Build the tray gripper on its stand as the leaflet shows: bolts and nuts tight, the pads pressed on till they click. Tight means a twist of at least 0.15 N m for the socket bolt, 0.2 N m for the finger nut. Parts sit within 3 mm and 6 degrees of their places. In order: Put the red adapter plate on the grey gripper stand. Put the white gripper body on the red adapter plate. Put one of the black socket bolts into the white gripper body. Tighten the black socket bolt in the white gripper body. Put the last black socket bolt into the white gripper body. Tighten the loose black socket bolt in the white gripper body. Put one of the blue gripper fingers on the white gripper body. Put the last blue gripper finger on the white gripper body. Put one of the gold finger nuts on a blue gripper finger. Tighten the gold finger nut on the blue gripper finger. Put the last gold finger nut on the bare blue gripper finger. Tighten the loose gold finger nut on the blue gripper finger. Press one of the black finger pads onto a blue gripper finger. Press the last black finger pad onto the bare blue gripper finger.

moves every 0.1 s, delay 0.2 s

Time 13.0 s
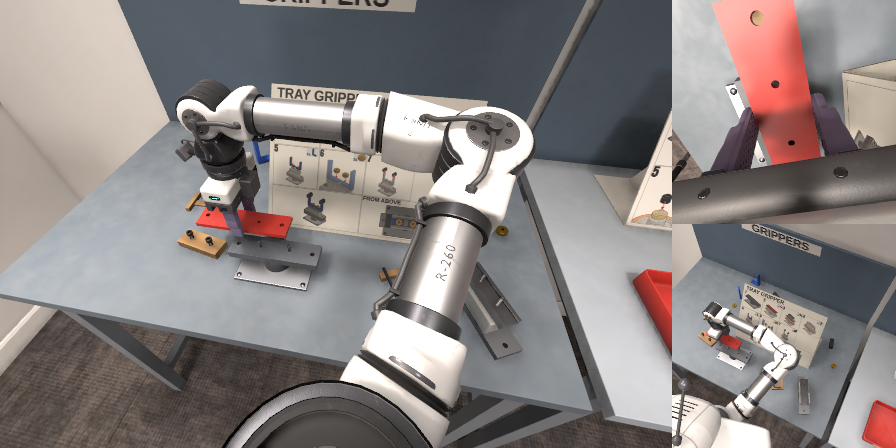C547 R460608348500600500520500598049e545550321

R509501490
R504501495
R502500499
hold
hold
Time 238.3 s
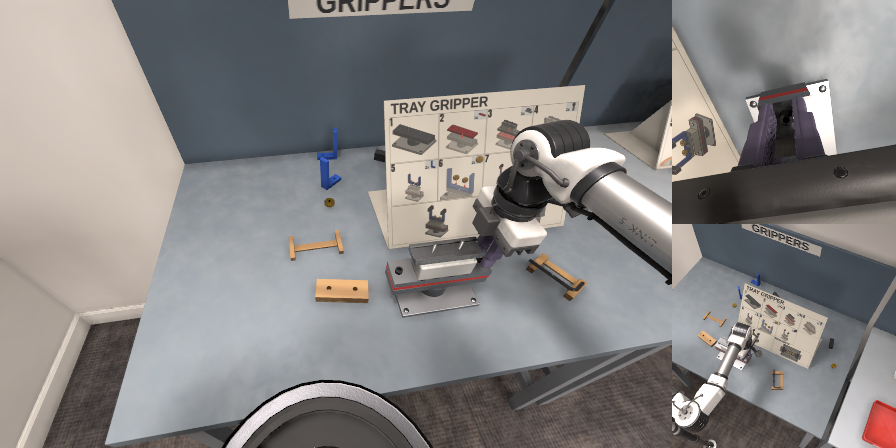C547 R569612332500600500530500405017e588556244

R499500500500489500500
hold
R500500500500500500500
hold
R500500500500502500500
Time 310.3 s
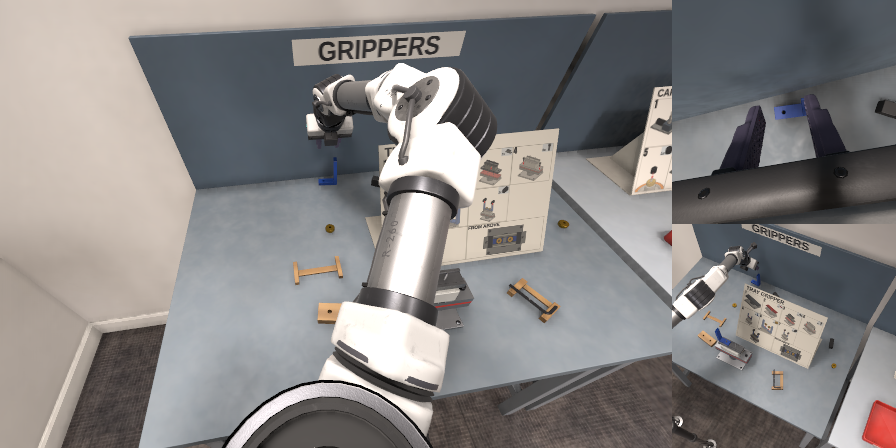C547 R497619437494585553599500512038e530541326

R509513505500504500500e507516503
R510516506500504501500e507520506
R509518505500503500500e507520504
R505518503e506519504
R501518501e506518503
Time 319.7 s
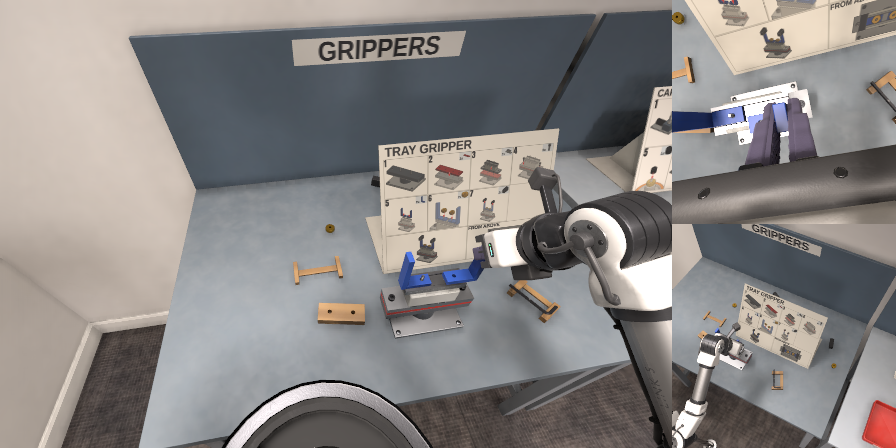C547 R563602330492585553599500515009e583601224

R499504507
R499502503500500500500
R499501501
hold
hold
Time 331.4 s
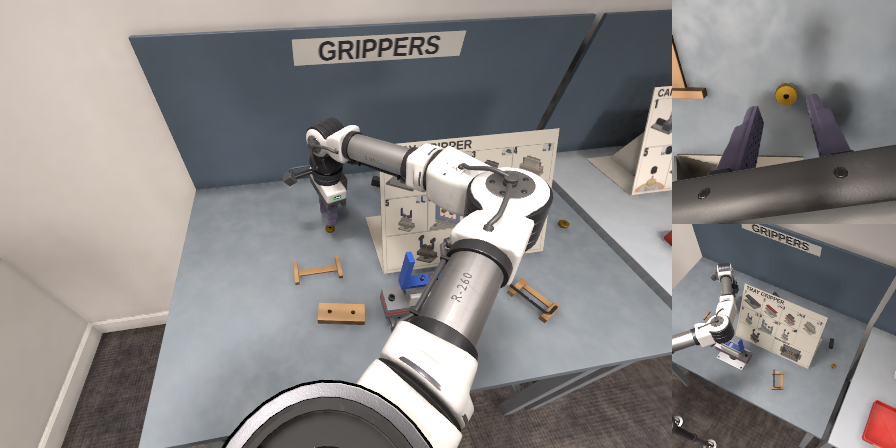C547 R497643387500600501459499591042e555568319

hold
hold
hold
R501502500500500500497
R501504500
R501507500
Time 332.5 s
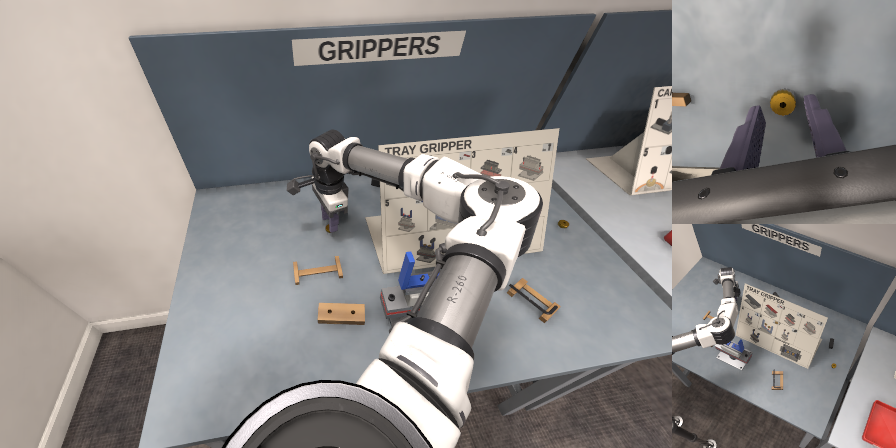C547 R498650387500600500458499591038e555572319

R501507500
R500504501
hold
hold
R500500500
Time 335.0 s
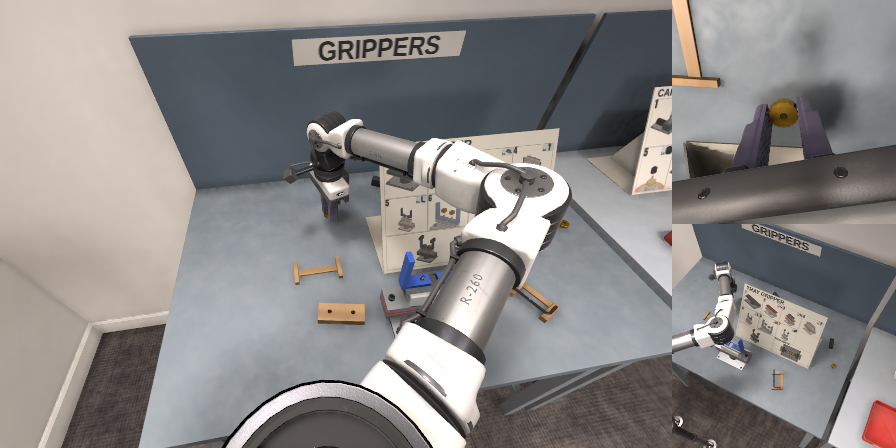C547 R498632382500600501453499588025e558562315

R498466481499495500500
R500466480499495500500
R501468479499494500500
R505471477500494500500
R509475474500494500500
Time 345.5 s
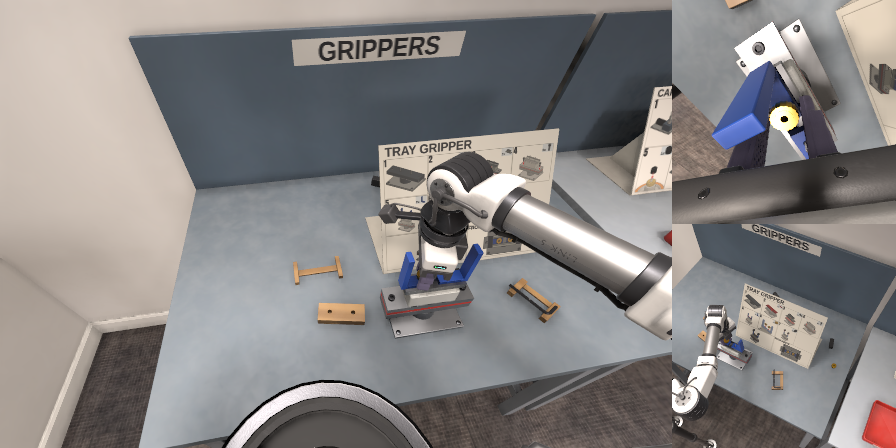C547 R542622328500600500492500600030e589557250

R500500500500456500500
R500500500500456500500
R500500500500458500492
R500500500500472500500
R500500500500489500500
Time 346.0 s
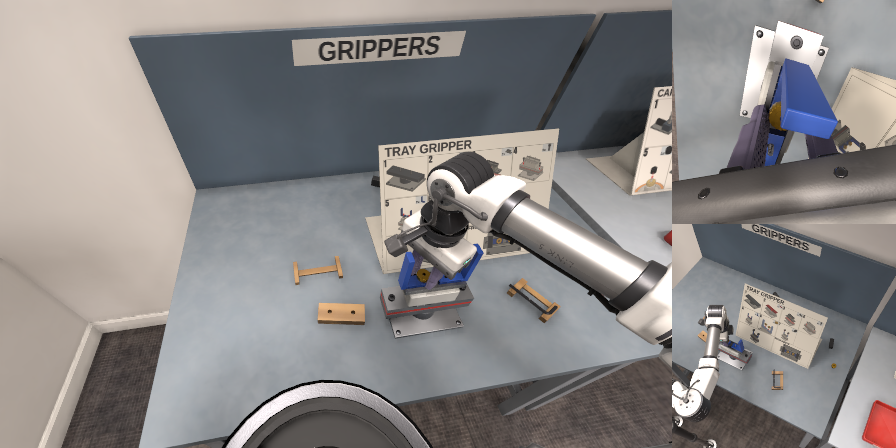C547 R542622328500600500422500563030e589562251

hold
hold
hold
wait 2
R500500500500513500500
R500500500500526500500
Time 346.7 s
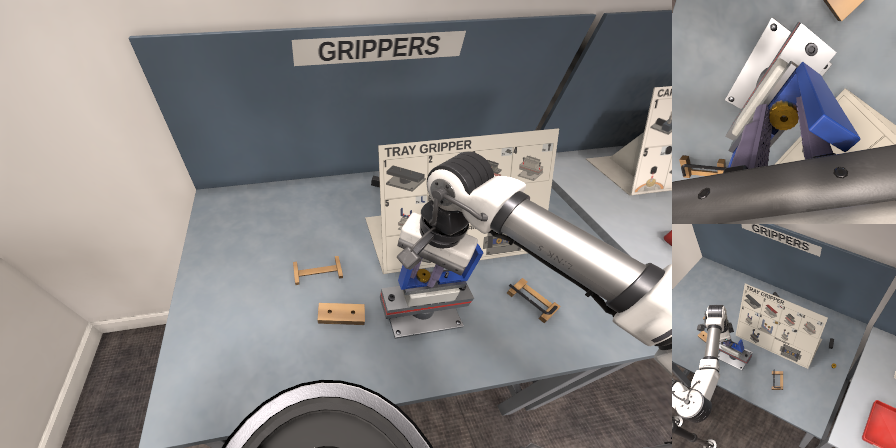C547 R542622328500600500417500555025e589563251

R500500500500532500500
R500500500500533500500
R500500500500533500500
R500500500500532500500
R500500500500532500500
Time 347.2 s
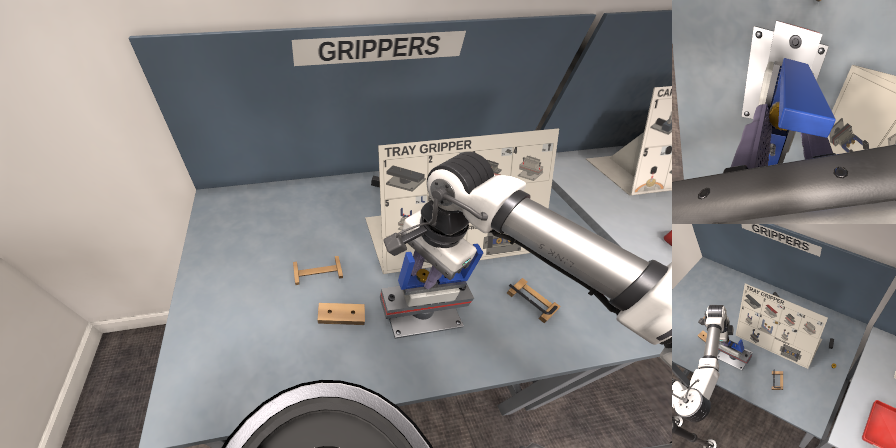C547 R542622328500600500458500591025e589560250

R500501500500532500500
R500501500500532500500
R500501500500532500500
R500501500500533500500
R500501500500533500500
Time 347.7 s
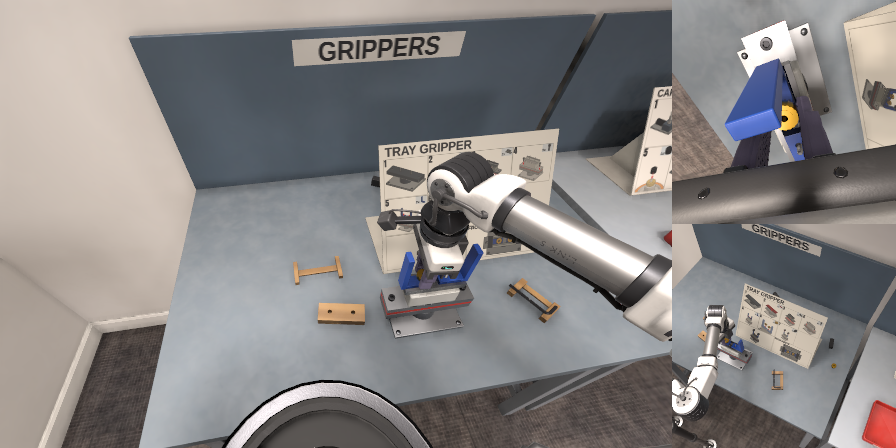C547 R542622328500600500509500600025e588556250

R500501500500532500500
R500501500500530500500
R500501500500519500500
hold
hold
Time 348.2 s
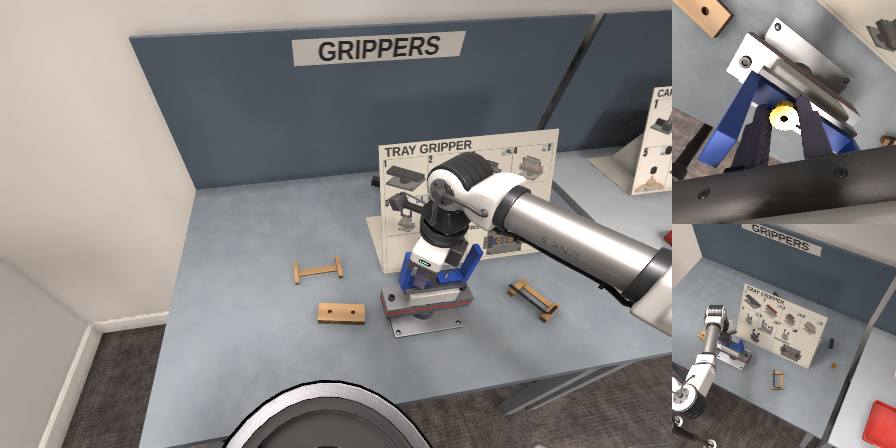C547 R542622328500600500563500578025e587552250

R500501500500500500514
R500501500500500500505
hold
hold
hold
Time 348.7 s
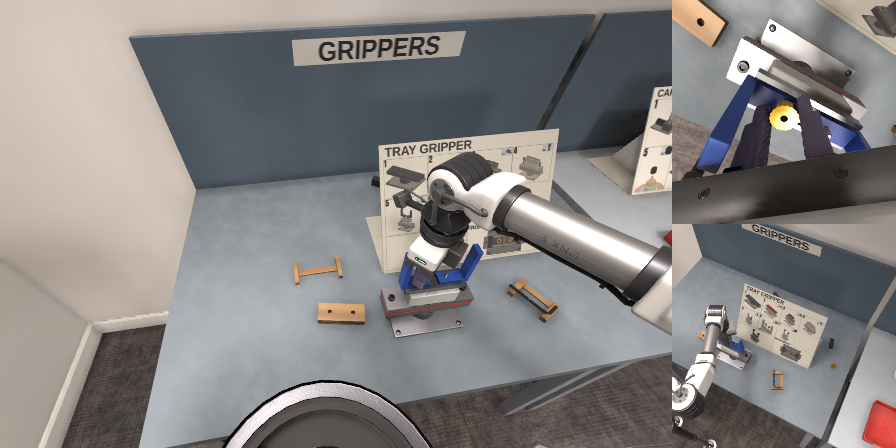C547 R542622328500600500564500577030e587552250

hold
R500500500500496500500
R500500500500481500500
R500500500500465500500
R500500500500456500500
R500499500500454500500
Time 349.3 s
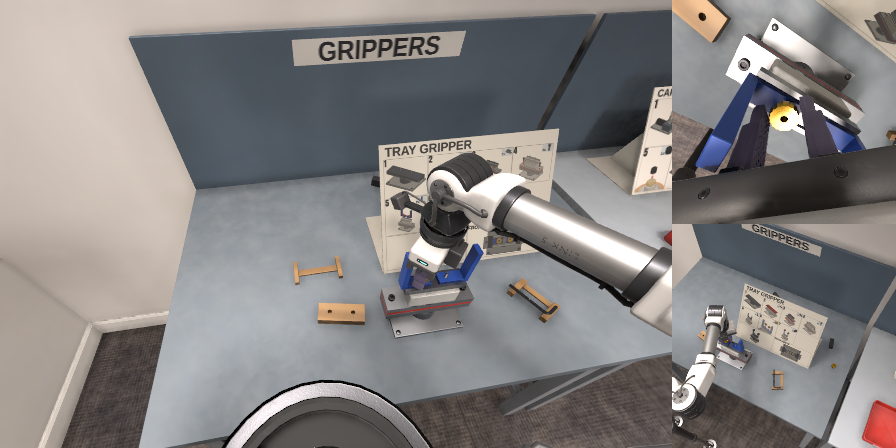C547 R542622328500600500541500591030e588554250

R500499500500455500500
R500500500500455500500
R500500500500455500500
R500500500500455500500
R500500500500454500500
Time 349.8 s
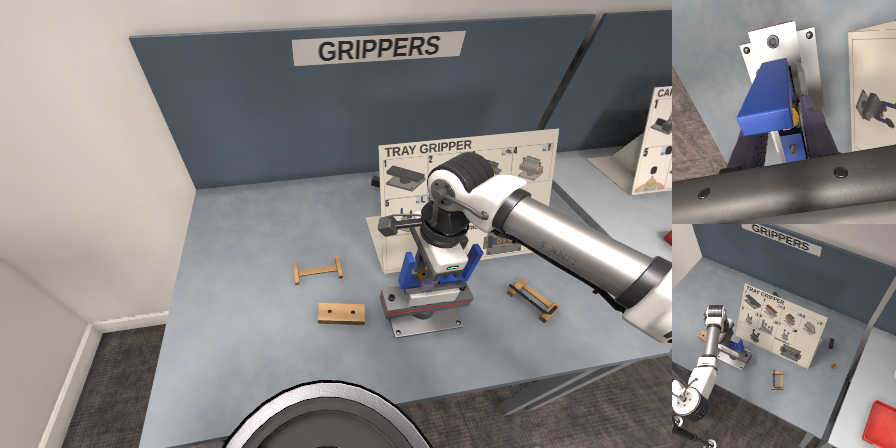C547 R542622328500600500460500592030e589559250

R500500500500457500492
R500500500500473500500
hold
hold
hold
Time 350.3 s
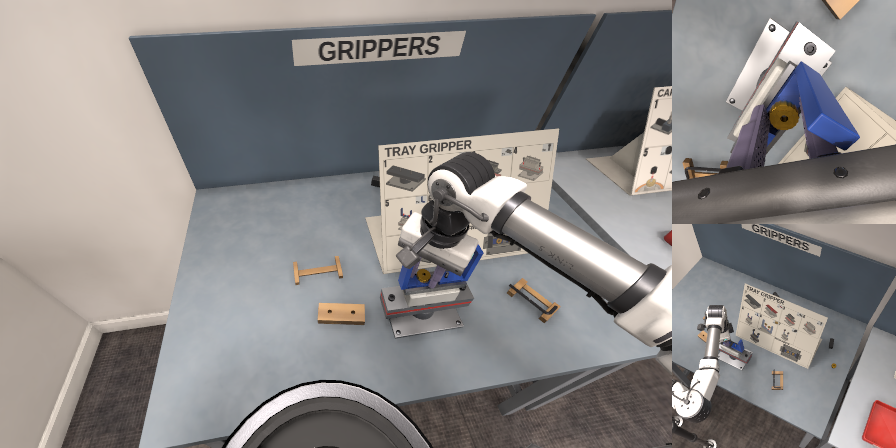C547 R542622328500600500416500555025e589563250

hold
R500500500500513500500
R500500500500526500500
R500500500500532500500
R500500500500533500500
R500500500500533500500
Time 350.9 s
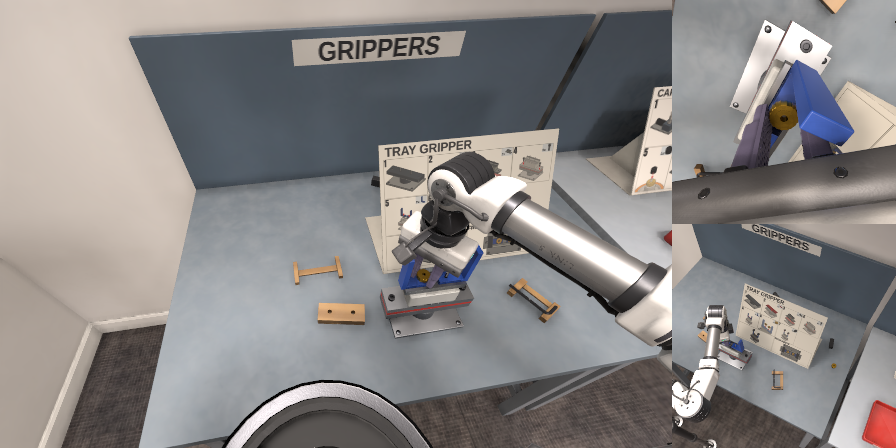C547 R542622328499600500432499573025e589561250

R500501500500532500500
R500500500499532500500
R500500500499532500500
R500500500500533500500
R500501500500533500500
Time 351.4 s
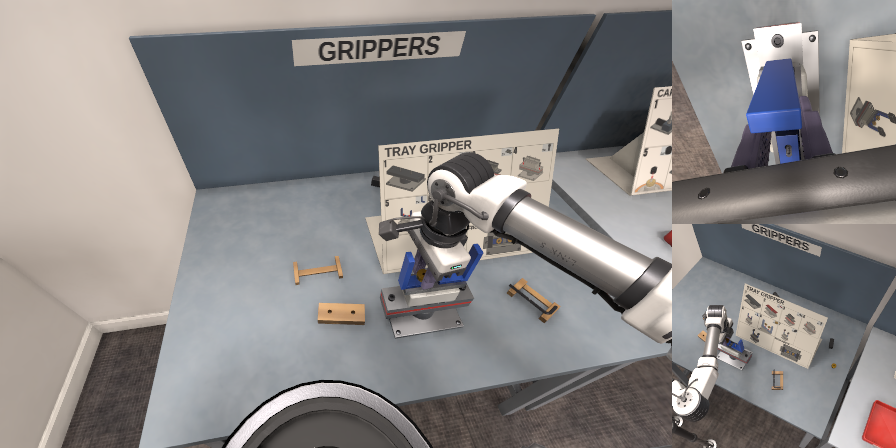C547 R542622328500600500486500599025e588557250

R500501500500532500500
R500501500500532500500
R500501500500532500500e499496500
R500501500500530500500
R500501500500519500500
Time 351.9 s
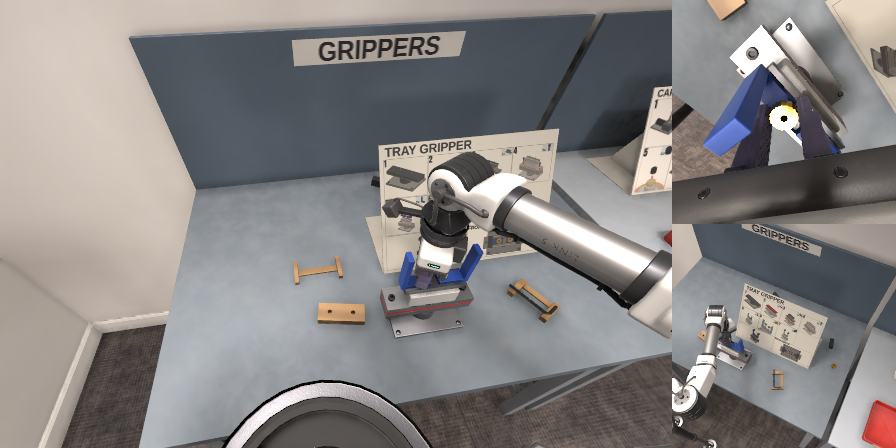C547 R542622328500600500549500587025e588553250

hold
hold
R500501500500500500500
hold
hold
R500501500500499500505
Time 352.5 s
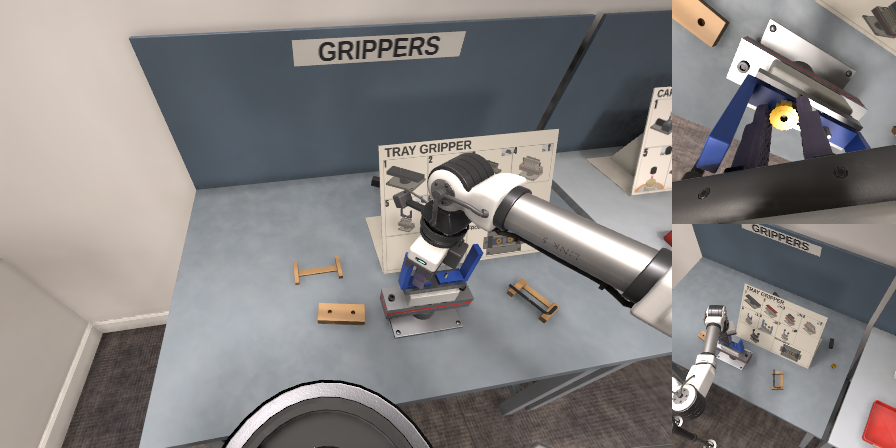C547 R542622328500600500563500577025e587553250

hold
hold
hold
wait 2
R499500500500497500500
R500500500500481500500
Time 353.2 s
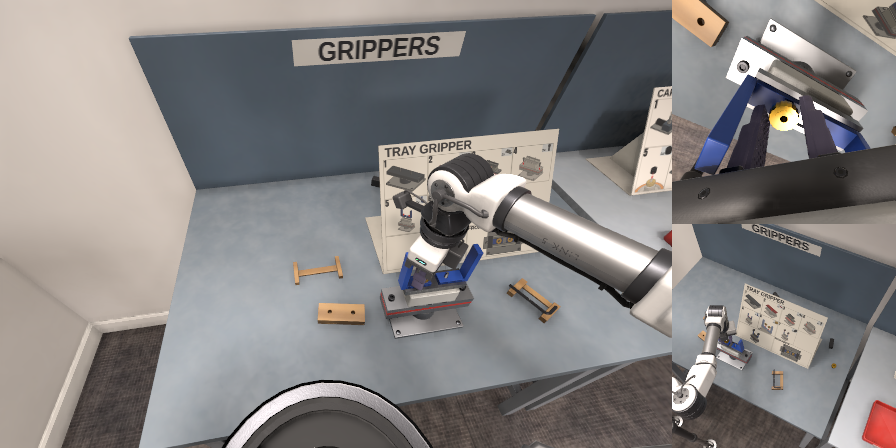C547 R542622328500600500563500578030e587553250

R500500500500464500500
R501500500500457500500
R500500500500455500500
R500500500500454500500
R500500500500454500500
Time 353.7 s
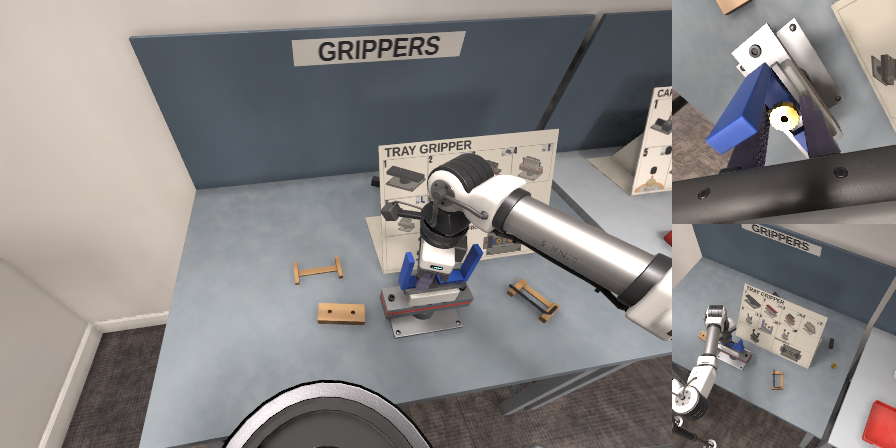C547 R542622328499600500509500600030e588557250

R500500500500455500500
R500500500500455500500
R500500500500455500500
R500500500500458500492
R500500500500473500500
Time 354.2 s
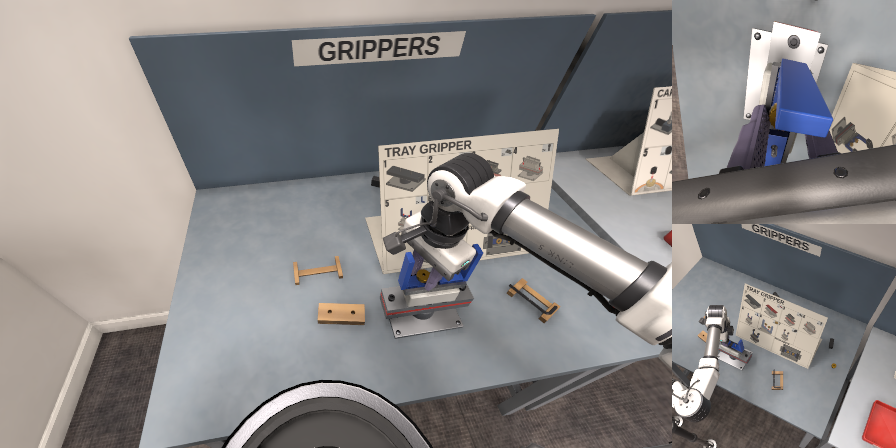C547 R542622328499600500426500568030e589562251

R500500500
hold
R500500500500500500500
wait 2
R500500500500514500500
R500500500500527500500
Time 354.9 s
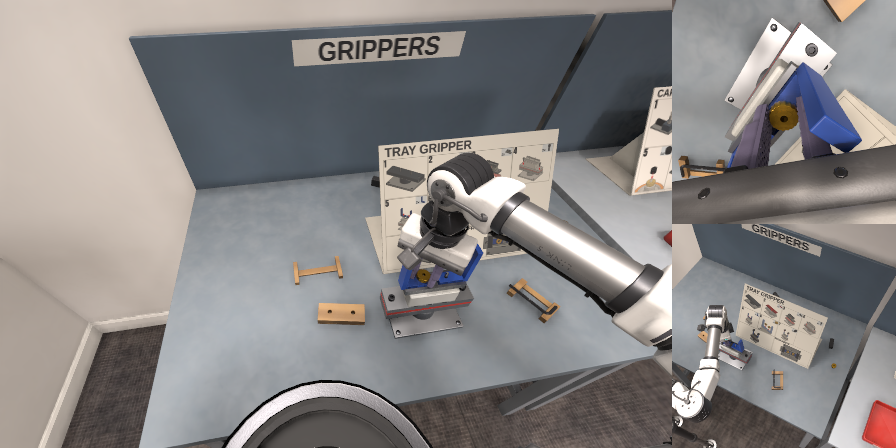C547 R542622328500600500416500555025e590563251

R500500500500532500500
R500500500500532500500
R500500499500532500500
R500500499500532500500
R500500499500532500500
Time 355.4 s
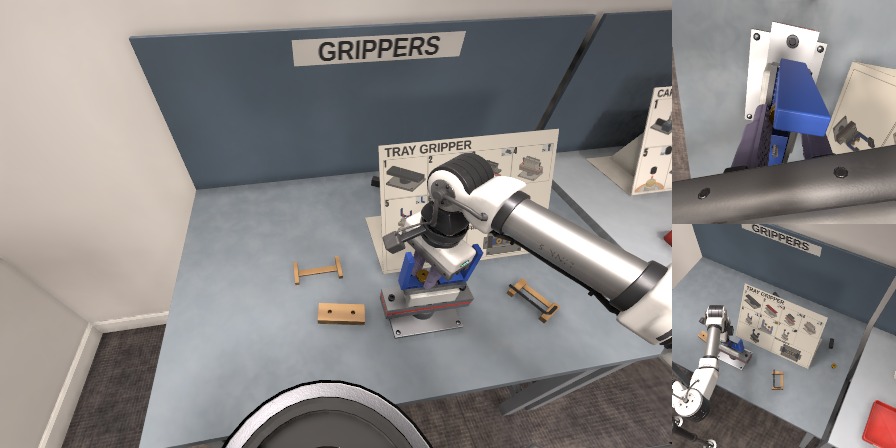C547 R542622328499600500462500593025e589560250

R500500499500533500500
R500500499500533500500
R500500500499532500500
R500500500499532500500
R500500499500532500500
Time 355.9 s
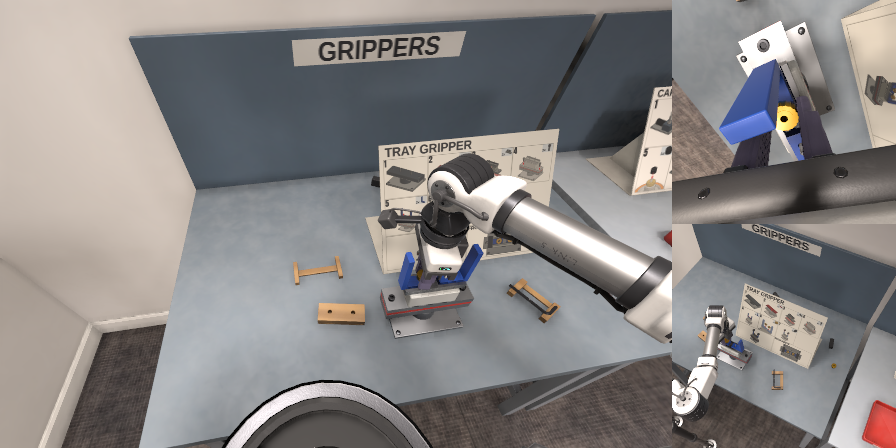C547 R542622328499600500521500598025e588556250

R500500500500532500500
R500500499500530500500
R500500500500519500500
hold
R500500499500501500500
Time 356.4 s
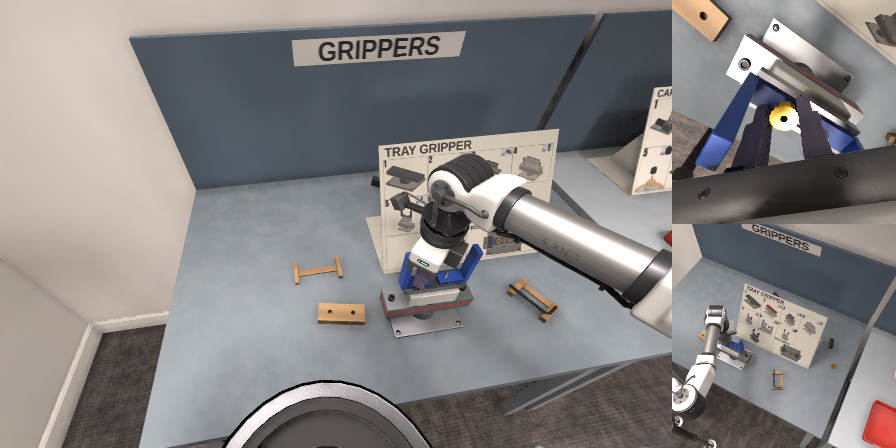C547 R542622328499600500562500578025e587552250

hold
R500500500499500500505
hold
hold
hold
R500500500500497500500
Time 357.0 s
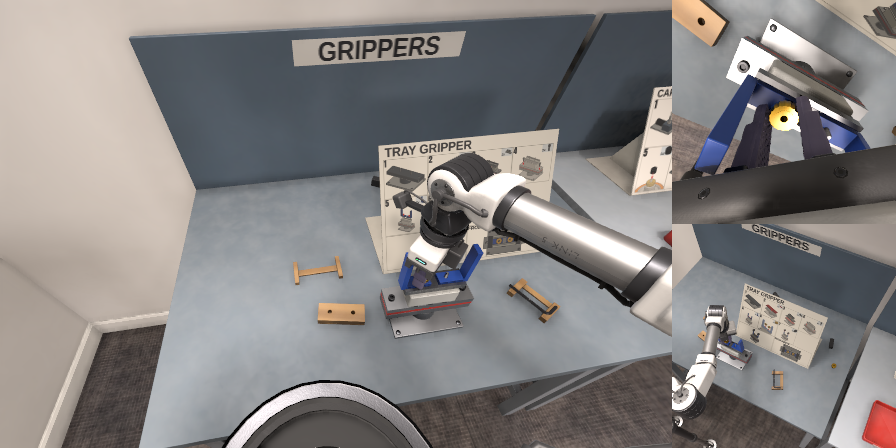C547 R542622328500600500563500577030e587552250

R500499499500481500500
R500498499500465500500
R500499500500457500500
R500499501501455500500
R500500501501454500500
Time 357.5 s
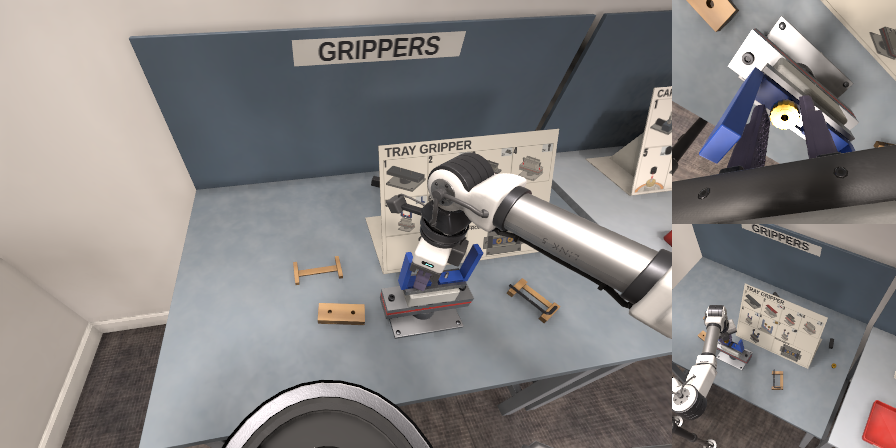C547 R542622328500600500525500597030e588555250

R500500500500454500500
R500500500500455500500
R500500500500455500500
R500500500500455500500
R500500501500458500492
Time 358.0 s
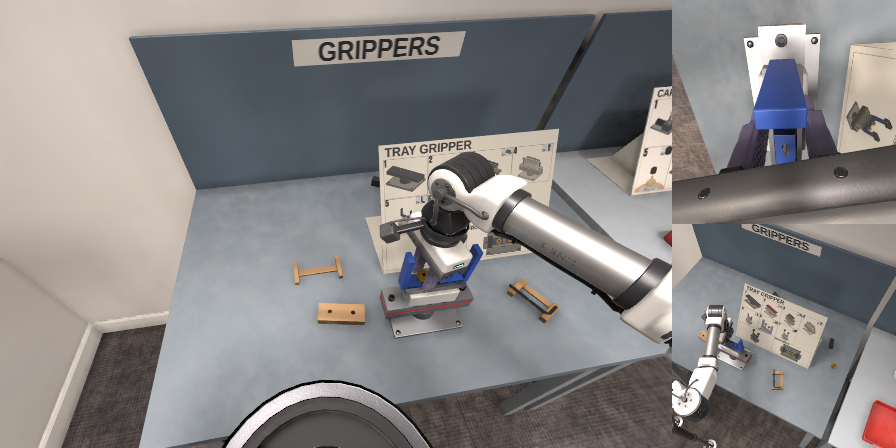C547 R542621328499600500445500584030e589561250

R500500500500473500500
R500500500
hold
hold
R500500500500500500500
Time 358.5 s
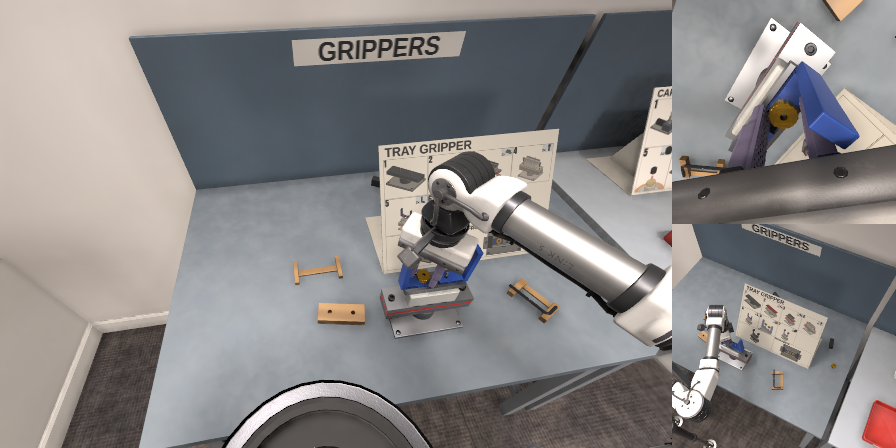C547 R542621328499600500417499555025e589563251

R500500500500502500500
R500500500500515500500
R500500500500530500500
R500500500500537500500
R500500500500538500500
R500500500500538500500
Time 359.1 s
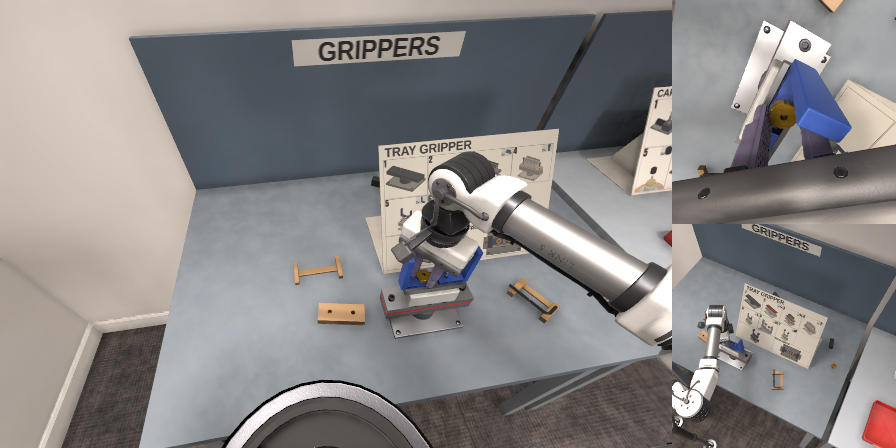C547 R542621328499600500441499581025e589561250

R500500500500538500500
R500500500499538500500
R500500500499537500500e499495501
R500500500500537500500
R500500500500538499500
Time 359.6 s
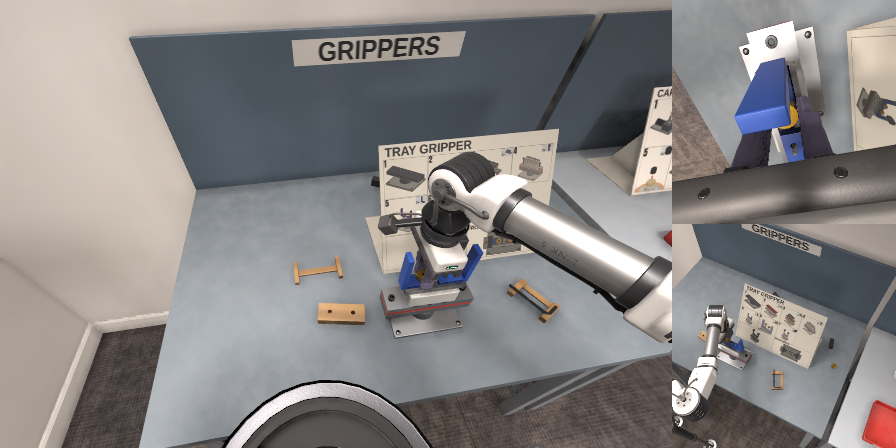C547 R542621328499600500500500600025e588557250

R500500500500538500500
R499500500500535500514
R499500500500522500505
R499500500500508500500
hold
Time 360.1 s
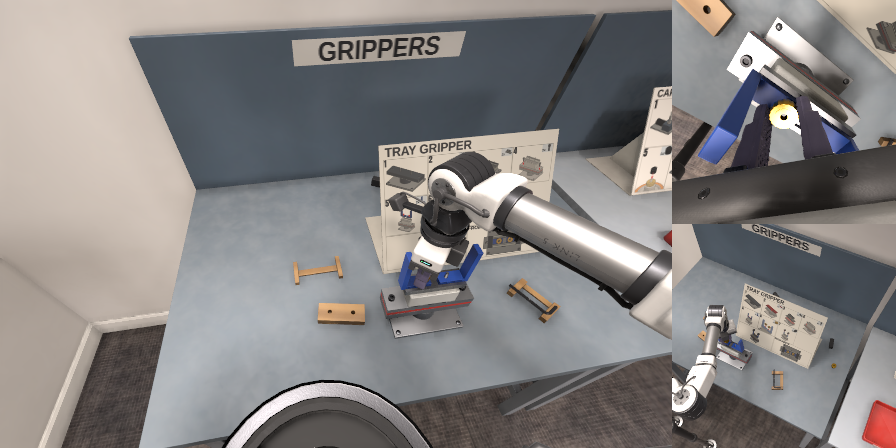C547 R542621328500600500561500579025e587553250

R500500500500497500500
R501500500500482500500
R501500500500465500500
R500500500500456500500
R500500500500454500500
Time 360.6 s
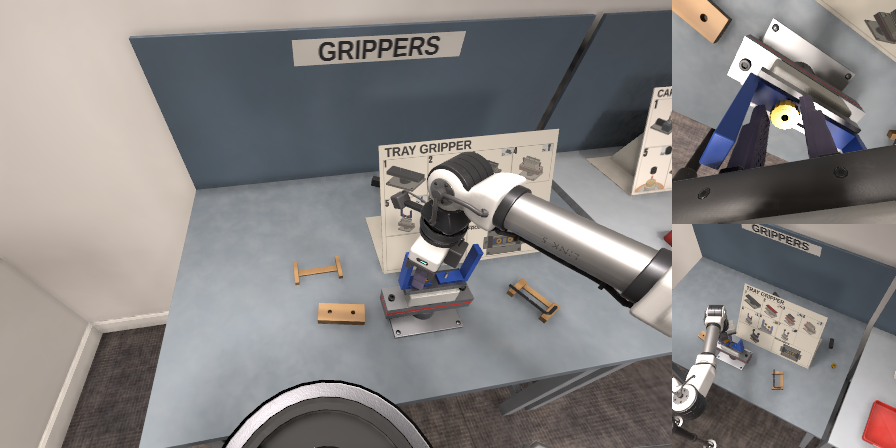C547 R542621328500600500549500587030e588555250

R500500500500454500500
R500500500500455500500
R500500500500455500500
R500500500500455500500
R500500500500454500500
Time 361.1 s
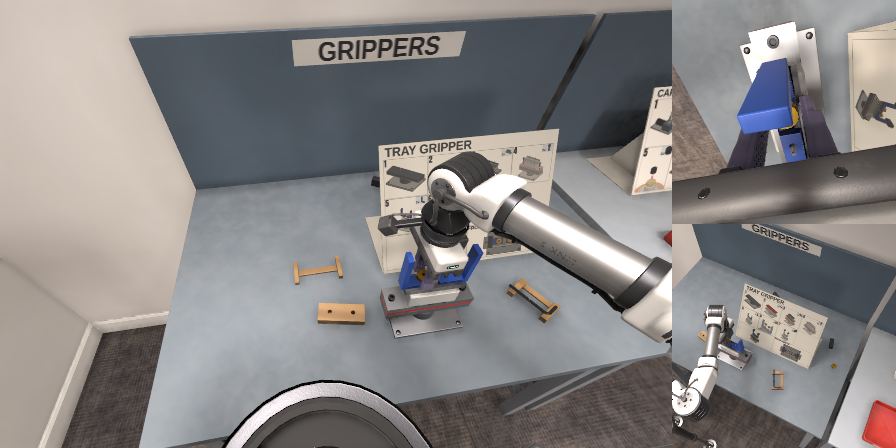C547 R542621328500600500468500595030e589560250

R500500500500457500492
R500500500500473500500
hold
hold
R500500500500503500500
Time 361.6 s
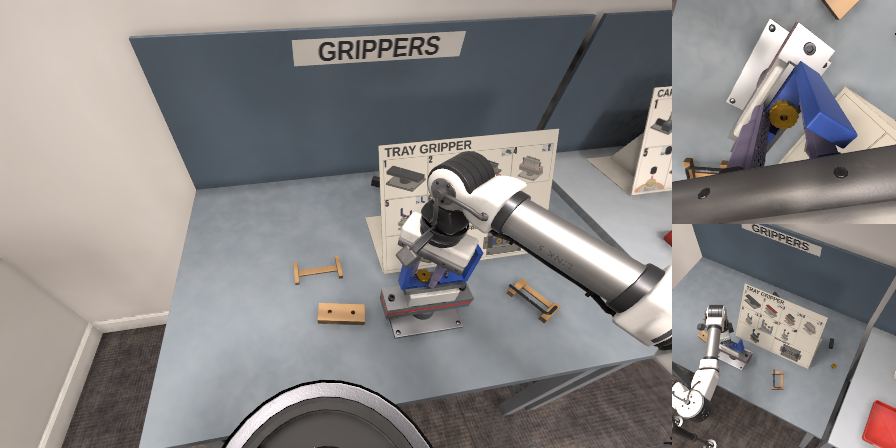C547 R542621328500600500416500555026e590563251

R500500500500516500500
R500500500500529500500
R500500500500536500500
R500500500500538500500
R500500500500538500500
